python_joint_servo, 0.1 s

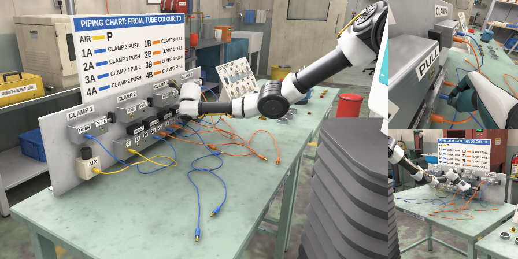R joints 37 25 42 -25 -74 126, 503 -616 61, 37 -26 -89, -58 -81 0, 0, tips 14 39 125, 17 50 125, 6 45 63, -10 43 56, -22 42 51. Torso joints 389. Base. Camera 454 589 528, 1 -92 -38, -100 -1 1
arm.servo_j([0.644, 0.442, 0.736, -0.429, -1.293, 2.204])
arm.gripper.move(0.000)
arm.move_thumb(0.014, 0.039, 0.125)
arm.move_index(0.017, 0.050, 0.125)
arm.move_middle(0.006, 0.045, 0.063)
arm.move_ring(-0.010, 0.043, 0.056)
arm.move_little(-0.022, 0.042, 0.051)
torso.move(0.389)
base.move(0.000, 0.000, 0.000)

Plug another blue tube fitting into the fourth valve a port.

arm.servo_j([0.676, 0.439, 0.684, -0.444, -1.253, 2.215])
arm.move_thumb(0.019, 0.071, 0.110)
arm.move_index(0.023, 0.022, 0.110)
arm.move_middle(0.006, 0.044, 0.063)
arm.move_little(-0.021, 0.042, 0.051)
